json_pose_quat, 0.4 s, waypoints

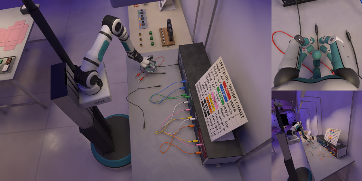R 547 252 915, 61 -27 -74, -79 -30 -54, 27, tips 0 -24 147, 23 -8 147, 11 15 146, 12 -17 93, -18 -6 146. Base. Camera 300 -763 2225, 3 54 -84, 96 -24 -13
{"arm": {"position": [0.547, 0.252, 0.915], "rotation": [0.093, -0.728, 0.584, -0.346], "gripper": 0.027, "thumb": [0.000, -0.024, 0.147], "index": [0.023, -0.008, 0.147], "middle": [0.011, 0.015, 0.146], "ring": [0.012, -0.017, 0.093], "little": [-0.018, -0.006, 0.146]}, "base": [0.000, 0.000, 0.000]}

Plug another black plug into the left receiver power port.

{"arm": {"position": [0.600, 0.229, 0.886], "rotation": [0.104, -0.746, 0.562, -0.342], "gripper": 0.026, "thumb": [0.000, -0.025, 0.147], "middle": [0.011, 0.016, 0.145], "little": [-0.017, -0.006, 0.146]}}
